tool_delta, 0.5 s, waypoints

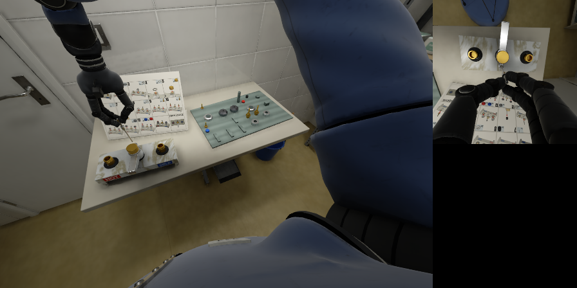R -354 355 417, -9 99 -6, -94 -10 -32, 0, tips 0 -9 176, 15 10 178, -15 5 177. Base. Camera 592, 0 77 64, 100 0 0

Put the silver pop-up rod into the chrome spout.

R503497510498501500500t500504498i500495498m500499499 B500500500
